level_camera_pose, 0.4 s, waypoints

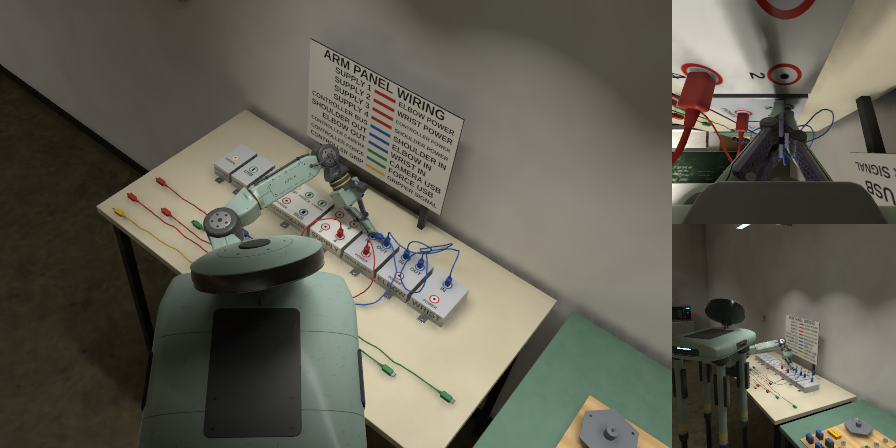R 181 1512 1348, 56 70 -46, 64 0 77, 0. Base. Camera 1586, 4 74 67, 100 -6 0
R545878587556570454564500577000 B500500500

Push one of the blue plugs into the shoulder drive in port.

R545877587555570454564500577000
